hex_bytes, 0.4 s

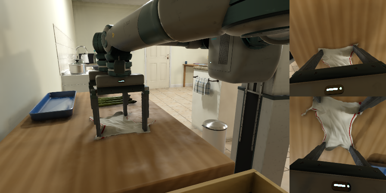R -133 221 614, 0 100 0, -94 0 -34, 102. L -70 222 477, 0 100 0, -95 0 -30, 128. Base. Camera 235, 0 24 97, 100 2 0

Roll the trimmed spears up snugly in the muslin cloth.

7FB7DD80680080080027082B7FF7FF800800800000800800800
